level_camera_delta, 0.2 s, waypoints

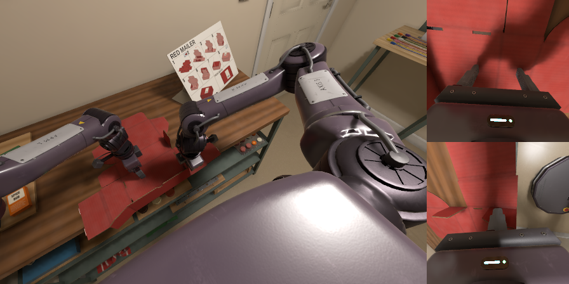R -103 604 318, -20 96 19, 55 27 -79, 0. L -315 645 312, 0 100 0, -59 0 81, 86. Base. Head -34 56. Camera 1520, 0 83 56, 100 0 0

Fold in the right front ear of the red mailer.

R471501480497500497500 L501513499500500500501 B500500500
